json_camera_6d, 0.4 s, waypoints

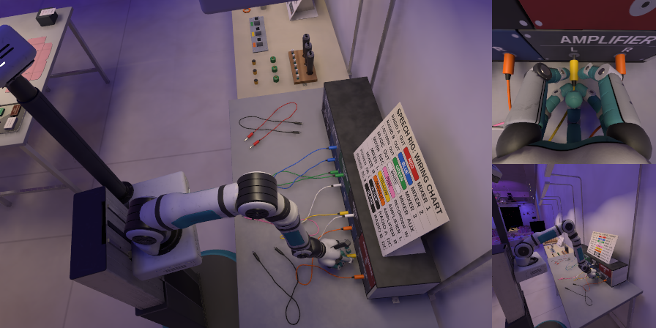R 378 356 1308, 75 31 58, -49 85 18, 21, tips 0 -24 147, 23 -8 147, 3 9 143, 12 -17 93, -10 0 143. Base. Camera 2225, -13 -53 -84
{"arm": {"position": [0.378, 0.356, 1.308], "rotation": [0.437, 0.415, -0.798, -0.488, 0.854, 0.177], "gripper": 0.021, "thumb": [0.000, -0.024, 0.147], "index": [0.023, -0.008, 0.147], "middle": [0.003, 0.009, 0.143], "ring": [0.012, -0.017, 0.093], "little": [-0.010, 0.000, 0.143]}, "base": [0.000, 0.000, 0.000]}

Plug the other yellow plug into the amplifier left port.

{"arm": {"position": [0.397, 0.353, 1.306], "rotation": [0.435, 0.414, -0.800, -0.485, 0.856, 0.180], "gripper": 0.018, "thumb": [0.000, -0.025, 0.147], "index": [0.023, -0.008, 0.147], "middle": [-0.005, 0.001, 0.135], "ring": [0.012, -0.017, 0.093], "little": [0.004, 0.000, 0.135]}, "base": [0.000, 0.000, 0.000]}
